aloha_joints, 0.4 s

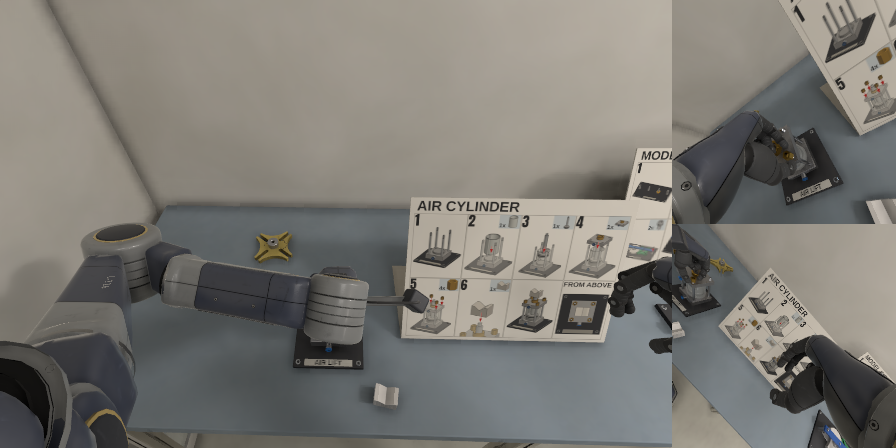R joints 80 69 -55 116 85 -92 -2, 403 -294 289, -1 0 -100, 87 50 0, 34, tips 15 22 125, 23 71 125, 6 71 125, -10 41 66, -21 39 60. L joints 31 67 -98 119 29 -102 100, 415 86 132, 1 -1 -100, -96 -29 0, 10, tips 15 -29 125, 15 -65 125, 6 -43 74, -10 -41 64, -22 -39 59. Torso joints 653. Base. Head 15 45. Camera 113 19 667, 68 18 -71, 26 -97 0
[0.543, 1.174, -1.717, 2.072, 0.512, -1.776, 1.751, 0.10, 0.015, -0.029, 0.125, 0.015, -0.065, 0.125, 0.006, -0.043, 0.074, -0.010, -0.041, 0.064, -0.022, -0.039, 0.059, 1.391, 1.209, -0.967, 2.020, 1.486, -1.612, -0.037, 0.36, 0.015, 0.022, 0.125, 0.023, 0.071, 0.125, 0.006, 0.071, 0.125, -0.010, 0.041, 0.066, -0.021, 0.039, 0.060, 0.653, 0.000, 0.000, 0.000, 0.263, 0.787]

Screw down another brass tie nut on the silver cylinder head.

[0.530, 1.171, -1.713, 2.064, 0.514, -1.795, 1.761, 0.08, 0.015, -0.033, 0.125, 0.015, -0.063, 0.126, 0.006, -0.043, 0.073, -0.010, -0.041, 0.065, -0.021, -0.040, 0.059, 1.392, 1.208, -0.967, 2.020, 1.486, -1.612, -0.038, 0.36, 0.015, 0.022, 0.125, 0.023, 0.071, 0.125, 0.006, 0.071, 0.125, -0.010, 0.041, 0.065, -0.021, 0.039, 0.060, 0.654, 0.000, 0.000, 0.000, 0.263, 0.784]
